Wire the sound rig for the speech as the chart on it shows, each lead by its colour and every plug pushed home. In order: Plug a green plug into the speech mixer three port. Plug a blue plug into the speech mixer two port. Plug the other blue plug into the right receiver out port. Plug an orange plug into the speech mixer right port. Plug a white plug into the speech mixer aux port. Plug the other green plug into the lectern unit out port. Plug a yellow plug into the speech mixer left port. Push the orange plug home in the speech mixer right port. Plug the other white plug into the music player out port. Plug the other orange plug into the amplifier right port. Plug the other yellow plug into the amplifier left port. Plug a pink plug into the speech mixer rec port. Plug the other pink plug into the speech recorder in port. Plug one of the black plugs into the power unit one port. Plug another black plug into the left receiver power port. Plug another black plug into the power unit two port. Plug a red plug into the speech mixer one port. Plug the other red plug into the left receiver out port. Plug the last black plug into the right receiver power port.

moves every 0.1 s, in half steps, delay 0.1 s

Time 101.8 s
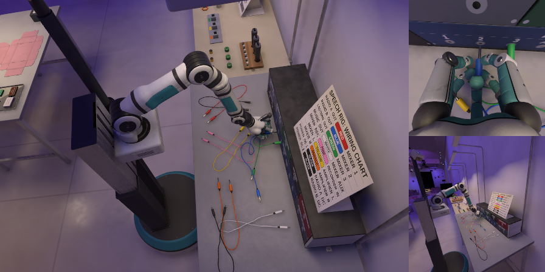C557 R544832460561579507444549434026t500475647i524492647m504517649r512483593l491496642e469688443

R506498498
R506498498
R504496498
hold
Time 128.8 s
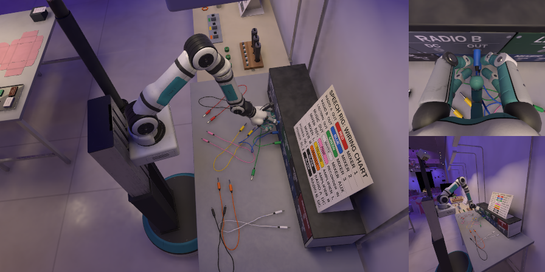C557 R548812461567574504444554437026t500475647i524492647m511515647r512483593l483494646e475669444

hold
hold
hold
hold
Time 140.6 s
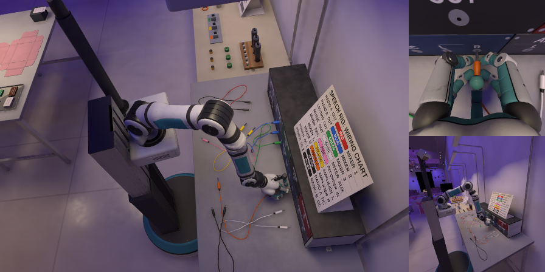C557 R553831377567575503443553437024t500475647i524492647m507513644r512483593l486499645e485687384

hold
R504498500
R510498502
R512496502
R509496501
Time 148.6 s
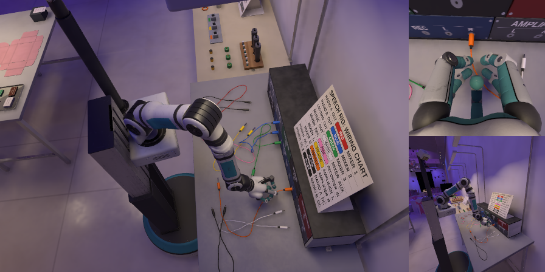C557 R536821369566574507447554435026t500475647i524492647m511515646r512483593l483495646e474676375

R453508413500486500500
R461514421500490500500
R481522449
R502528480500498500500
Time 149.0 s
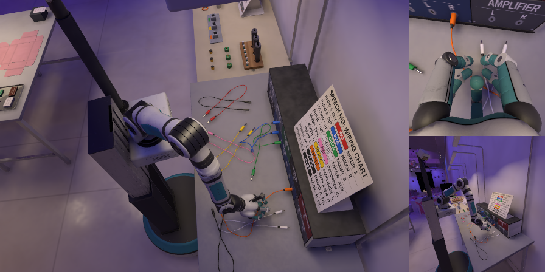C557 R525823350566574514454554430027t500475647i524492647m511515646r512483593l483495646e465679360

R508520499
hold
hold
hold
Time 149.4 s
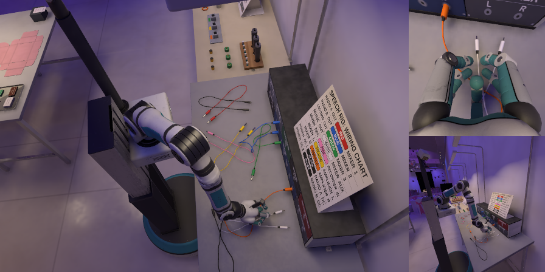C557 R526827348565574515455554429027t500475647i524492647m511515646r512483593l483495646e465683357

R512502504
R527508508500498500500
R545516514500496500500
R556524520
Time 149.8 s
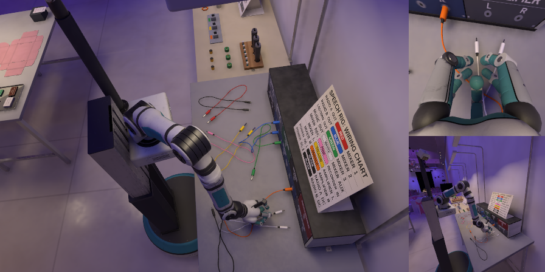C557 R530829348565574515455554429027t500475647i524492647m511515646r512483593l483495646e469686359

R548530517500498500500
R532530508498496501500
R516526502
R504524500499498498500
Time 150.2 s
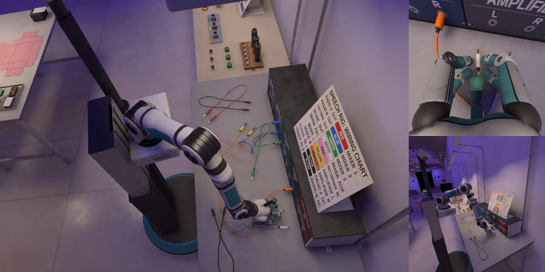C557 R540836351564575517457553427027t500475647i524492647m511515646r512483593l483495646e474694361

R498520501
R498514501
R498508501500500500500
R498506501l499500501
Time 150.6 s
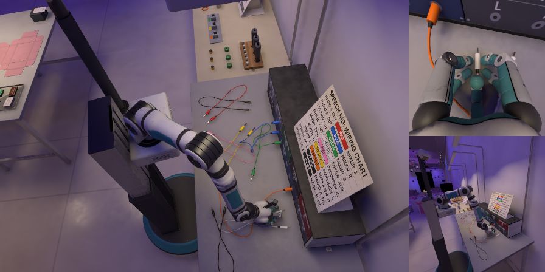C557 R541840351565574517458554427026t500475647i524492647m511514646r512483593l484494646e475697360

Rm499503502l497501502
Rm498505502l495503503
Rm496506502l493505503
Rm496508503l491507503
Rm492498499l504508499
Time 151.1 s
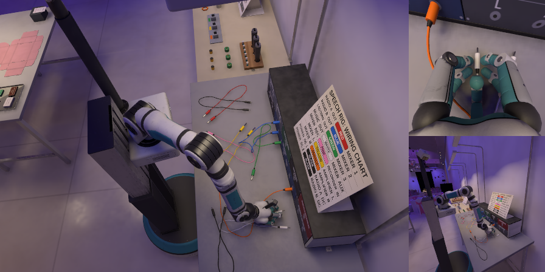C557 R541840351565574517458554427025t500475647i524492647m511513646r512483593l485493646e475697360

Rm490491493l511507493
Rm491492493
Rm496497496l504503496
Rm497501499l500504500
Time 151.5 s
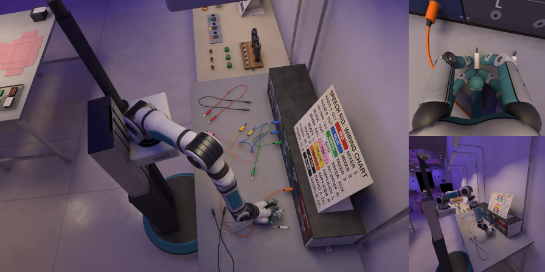C557 R541840351565574517458554427020t500475647i524492647m505508643r512483593l491497643e475698360

Rm496500499l500504500
hold
hold
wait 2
R496498502
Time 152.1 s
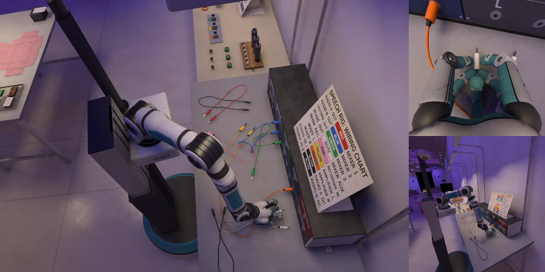C557 R541840351565574517458554427021t500475647i524492647m505509643r512483593l490498643e475698360

R496496502
R498494501
hold
R498496501m495496497l504503498
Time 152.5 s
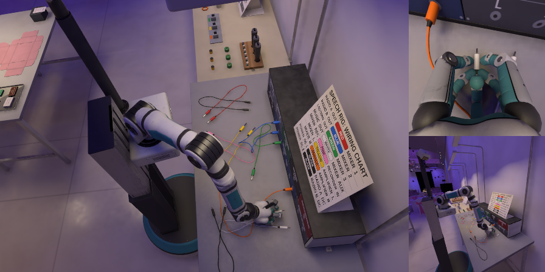C557 R541840351565574517458554427021t500475647i524492647m504510643r512483593l489499644e475697360

R496494502m494495495l506504496
R496492502m494494494l507504495
R498488501m493494494l508505494
R498480501l509505494
